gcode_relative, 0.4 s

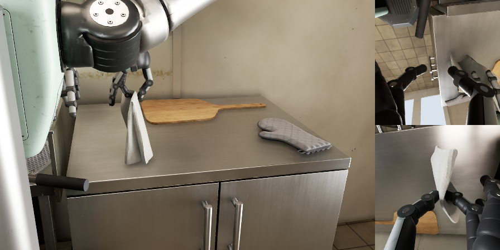R 426 -316 210, 10 -9 -99, 2 100 -9, 1, tips 0 -4 145, 23 78 145, 0 15 146, -23 77 145. L 290 -145 249, 12 -21 -97, 98 -16 16, 36, tips 0 28 145, 23 -102 130, 0 -26 147, -23 -103 129. Camera -601 -224 521, 91 -21 -37, -22 -97 2

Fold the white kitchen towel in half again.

T1 G91 G1 X-1.2 Y-48.6 Z-29.6 A0.0 B0.0 C0.0 S0.5
